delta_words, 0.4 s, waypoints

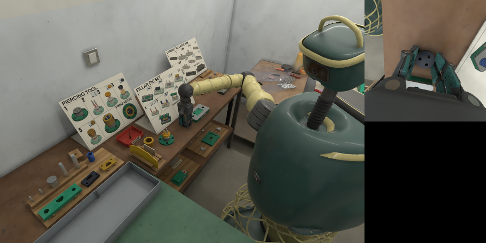R 23 845 1024, 0 100 0, -80 1 60, 42. Base. Camera 866, 0 63 78, 100 0 0

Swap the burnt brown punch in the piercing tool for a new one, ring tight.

R left 6 up 92 near 7 tipaway 0 close 6 B500500500
